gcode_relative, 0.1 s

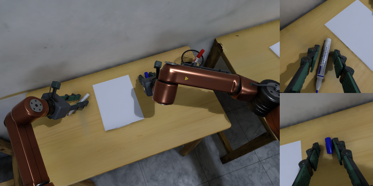R 828 63 26, 68 -1 -73, -2 -100 0, 36. L 813 372 25, 33 -52 -79, -84 -54 0, 36. Camera 352 255 935, 41 -14 -90, -33 -94 -1

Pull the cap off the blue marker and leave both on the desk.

T1 G91 G1 X-1.4 Y-0.2 Z12.0
T2 G91 G1 X-0.7 Y1.4 Z10.4
